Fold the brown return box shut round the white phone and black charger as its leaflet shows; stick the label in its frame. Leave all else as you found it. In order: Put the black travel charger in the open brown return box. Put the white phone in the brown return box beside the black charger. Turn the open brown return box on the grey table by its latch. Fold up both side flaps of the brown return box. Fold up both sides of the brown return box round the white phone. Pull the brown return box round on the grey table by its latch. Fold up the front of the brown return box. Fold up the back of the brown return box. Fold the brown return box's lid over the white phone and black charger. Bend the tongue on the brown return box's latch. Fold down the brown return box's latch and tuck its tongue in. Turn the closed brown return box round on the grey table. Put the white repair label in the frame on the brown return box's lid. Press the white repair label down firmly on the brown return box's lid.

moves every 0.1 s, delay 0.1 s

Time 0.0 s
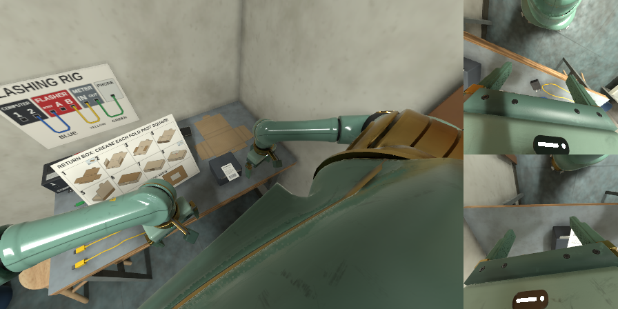C553 R528651348500600502426501433110e592573326 L461637283501600500426501433110e402565245 E458553

hold
Re500507495
Re500517487
R500499499e499525480
R500499499e497529476
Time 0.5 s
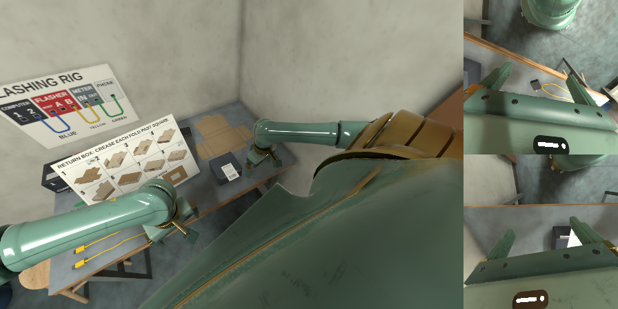C553 R528651348500600502426501433110e592576323 L461638283501600500426501433110e402565245 E458553

Re494532474
Re490533472
Re486533471
Re481532471
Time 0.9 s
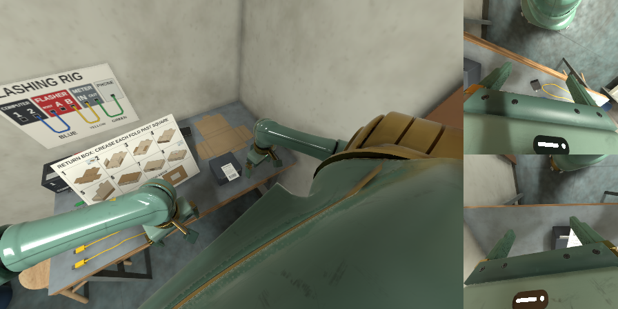C553 R527651348499600501426500433110e590589312 L461637283501600500426501433110e402565245 E458553

Re477530471
R500500500e481522478
Re490511490
hold
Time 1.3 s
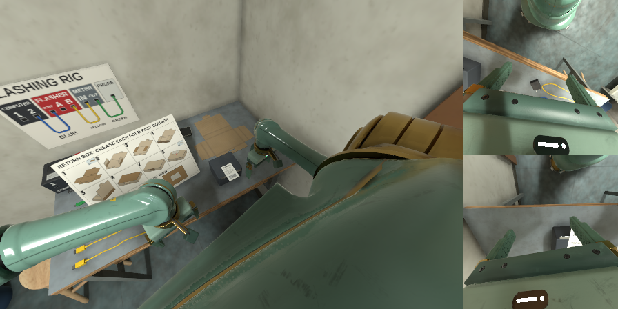C553 R528651348499600501426500433110e582601300 L461638284501600500426501433110e402565245 E458553

hold
hold
R486498481500489500491 L489499511500494500493
R472496463500477500482 L477499523500488500485
R466496457500473500500e491507494 L472500527500486500500
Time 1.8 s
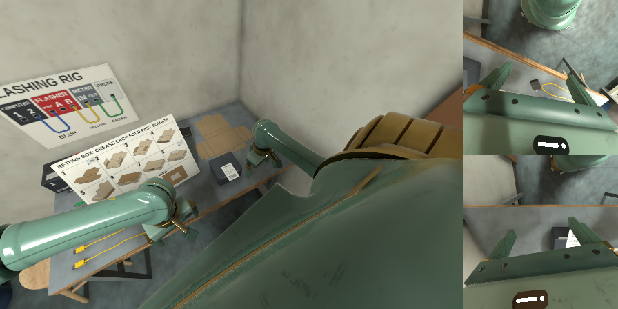C553 R525651345499600502430501428101e581602299 L460637285501600500428500431106e402564245 E458553

R464497458500473500491e486509495 L473501527500485500493
R465498458500473500500e483509496 L473505528501485500500
R467498459499474500491e482509496 L474509527501486500493
R467496458499473501500e479510497 L473514525500486500500
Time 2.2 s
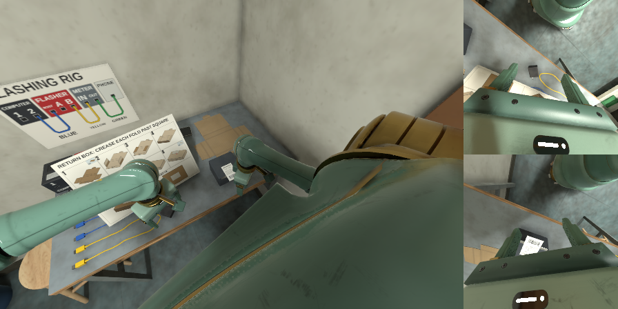C553 R513650329499600502460502409083e576606297 L449638296501600499443500418088e402564245 E458553

R468495458499473501491e477510496 L475519521500486500492
R467495458500474500500 L480526517501486501500
R466495459500474500491 L485531514501488501493
R466496458499473500500 L490536509501492500500
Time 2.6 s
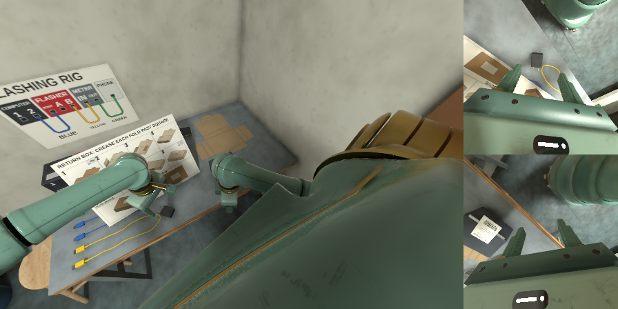C553 R497648308499600501504501400065e566610295 L437647307501600499464500407073e406568247 E458553

R468496461499475500500e468508491 L494536505501495500500
R480497476500485500500e479505492 L497523502
Re493502497 L500508500
R501500499
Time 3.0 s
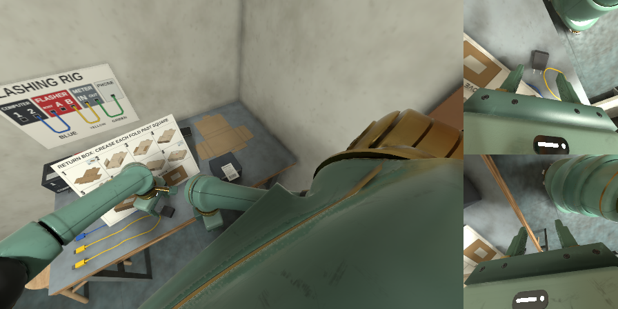C553 R485647293499600501537501407056e553613292 L434660310501600499472500404066e413576248 E458553

R501500500499500501500
hold
hold
L500520499
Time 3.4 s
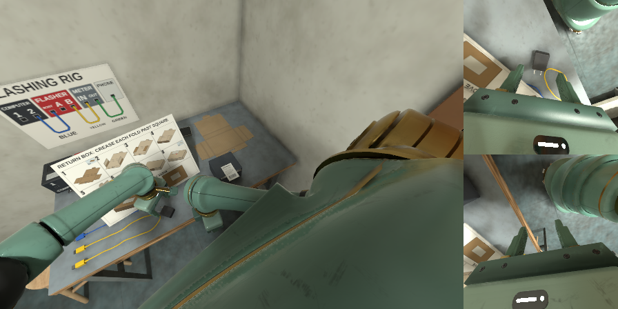C553 R484647293498600500538501407056e553613292 L434660310501600500472500404066e412576248 E458553

L500539498
L501537498
L502525499501500501479
L501513499
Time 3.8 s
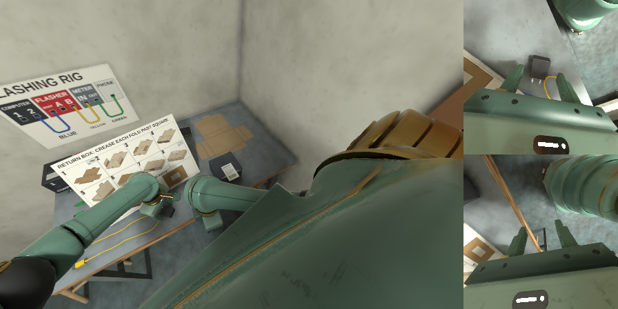C553 R484647293498600500538501407056e554613292 L434673309501600500472500404066e420582248 E458553

L500504500
hold
L501500500500500500479
hold
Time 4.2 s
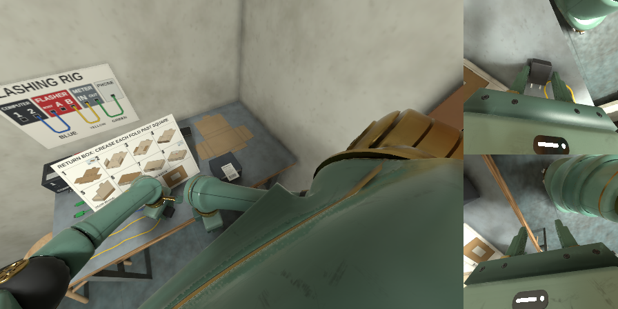C553 R484647293498600500537501407056e554613292 L434676310501600501472501404045e423584248 E458553

hold
hold
L500499500
L500493500
L500484500500502500500
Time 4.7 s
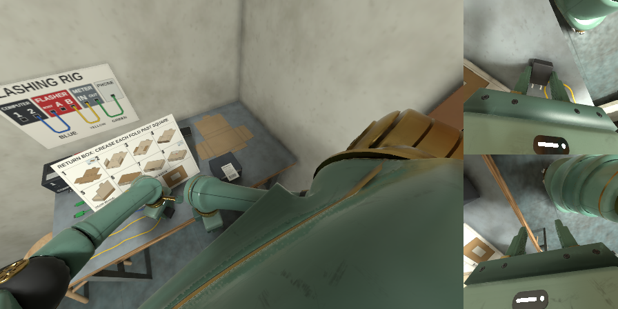C553 R484647293498600500537501407056e554613292 L434676310501600500472501404037e423584248 E458553

L499469494500509500500
L497456487500517499500e459477488
L493456476499521499500e456474482
L489462468499522500500
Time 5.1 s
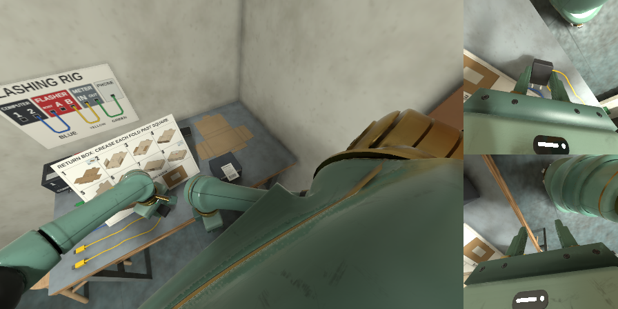C553 R484647293498600500537501407056e554613292 L433661306501600502456502410037e411578245 E458553

L487468463499522500500
L485471461498522500500
L485472461498522500500
L485471462499522500500
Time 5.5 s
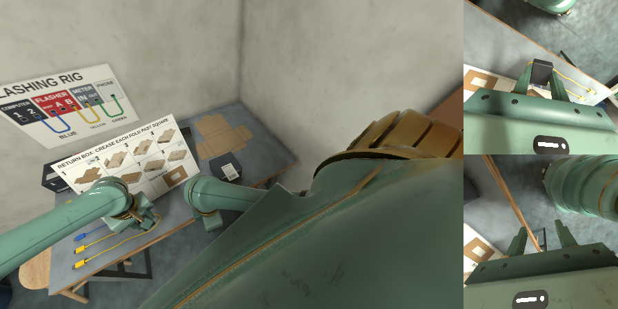C553 R484647293498600500537501407056e554613293 L428647290501600501429501429037e394568233 E458553

L484470462499523500500
L484470463499522500500
L485469462499522500500
L487471464499520500500
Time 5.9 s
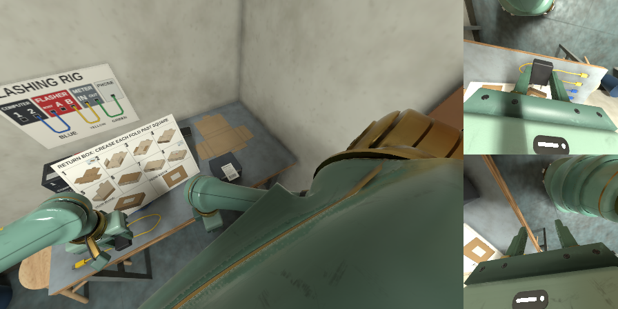C553 R484647293498600500537501407056e554613292 L421636275501600501412501453037e383559217 E458553

L492481477499513500500
hold
hold
hold
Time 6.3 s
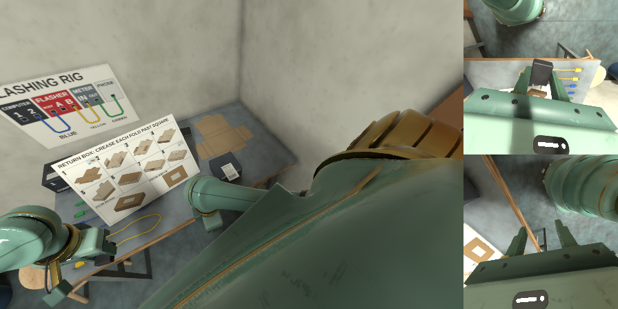C553 R484647293498600500537501407056e554613293 L418628266501600500404501471037e379554207 E458553

hold
B501500496
B504499489
B507498481
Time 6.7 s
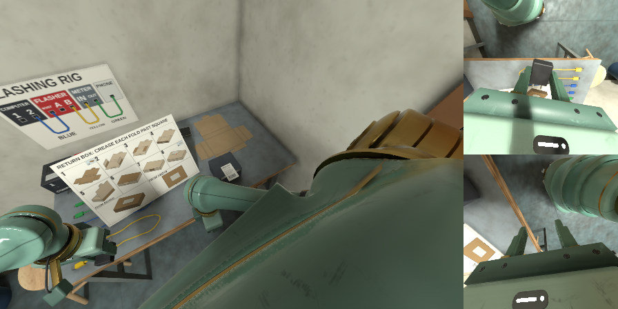C553 R484647293498600500538501407056e554613293 L418628266501600500404501471037e379554208 E458553

L500500501 B510498473
B513497465
B516496459
B518495452
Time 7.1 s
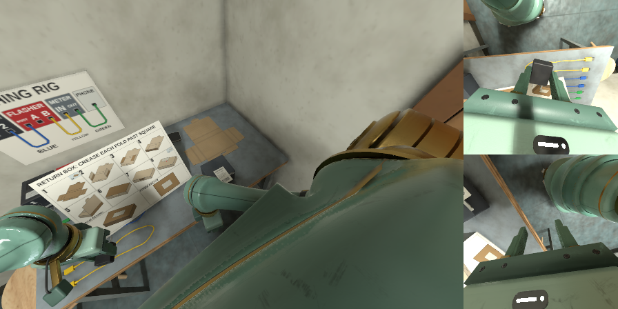C553 R484647293498600500537501407056e553613293 L418628266501600500404501471037e380554205 E458553

B520495445
B522494439
B525493433
B526493430
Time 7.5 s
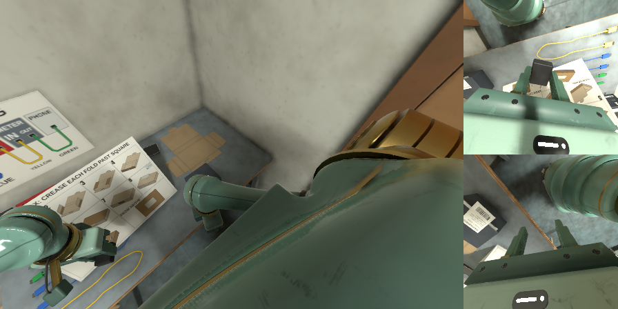C553 R484647293498600500537501407056e554613293 L418628266501600500404501471037e379554208 E458553

B528492426
B529491422
B530491419
B530491417
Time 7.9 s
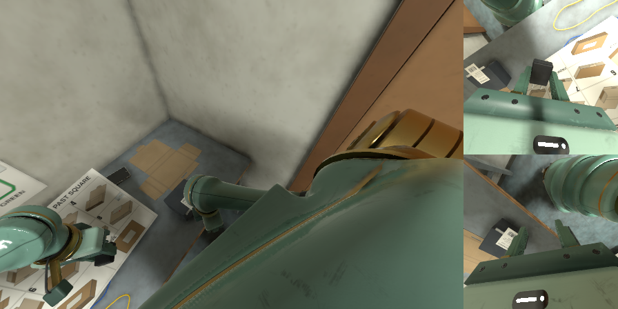C553 R484647293498600500537501407056e553613293 L418628265501600500404501471037e381554202 E458553

B530492418
B530492418
B530491419
B530491418
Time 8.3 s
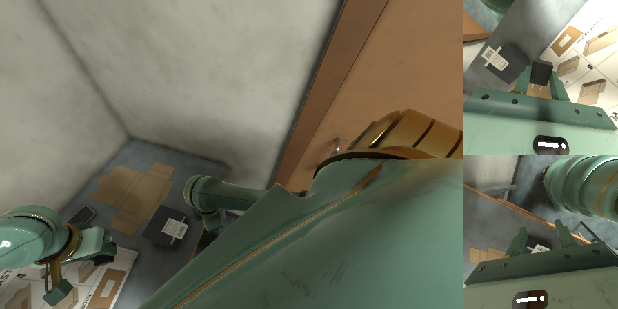C553 R485647293498600500537501407056e553613293 L418628266501600500404501471037e381554202 E458553

B529492421
B528492424
B527492429
B525493434
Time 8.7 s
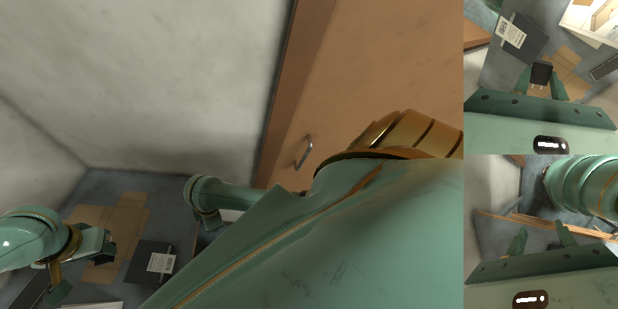C553 R485647293498600500537501407056e553613292 L418628265501600500404501471037e381554203 E458553

B523494438
B521494443
B518495450
B516496458
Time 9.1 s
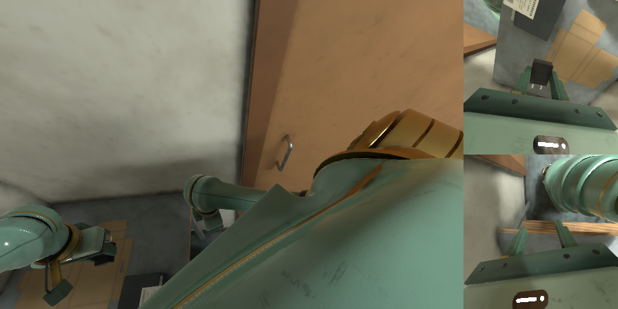C553 R484647293498600500537501407056e554613292 L418628265501600500404501471037e380554207 E458553

B513497464
B511498471
B508498479
B505498487
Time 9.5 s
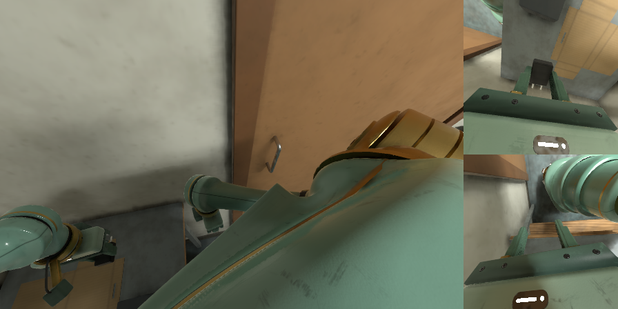C553 R484647293498600500537501407056e553613292 L418628265501600500404501471037e380554206 E458553

hold
hold
hold
hold
